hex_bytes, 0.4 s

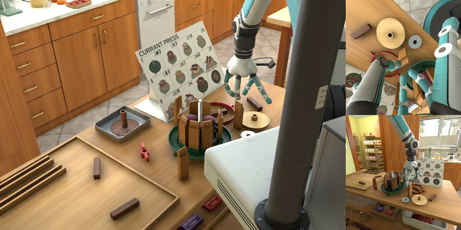R 220 688 1146, 0 100 0, -86 -1 -51, 27, tips 0 -20 146, 110 -36 132, 12 17 146, -13 18 146, -109 -35 132. Base. Camera 847, -2 56 83, 100 3 0

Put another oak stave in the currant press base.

7EF80D9A38047FF85FE1C8008568008008008007DD7CD80682E7C0803800800800800800800
